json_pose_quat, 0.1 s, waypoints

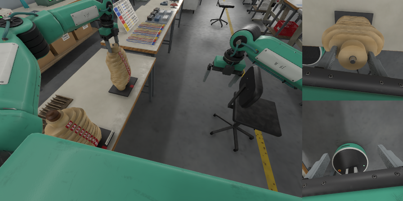R 611 -209 1054, 0 0 -100, -9 -100 0, 110. L 760 395 1078, -1 1 -100, 98 -19 -1, 69. Base. Camera 129 17 1458, 59 13 -80, 22 -98 0
{"right": {"position": [0.611, -0.209, 1.054], "rotation": [0.002, -0.999, 0.043, 0.001], "gripper": 0.110}, "left": {"position": [0.760, 0.395, 1.078], "rotation": [0.004, -0.771, -0.636, 0.001], "gripper": 0.069}, "base": [0.000, 0.000, 0.000]}

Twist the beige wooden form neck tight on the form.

{"right": {"rotation": [0.000, -0.999, 0.040, 0.004]}, "left": {"rotation": [0.002, -0.602, -0.799, -0.002]}, "base": [0.000, 0.000, -0.001]}
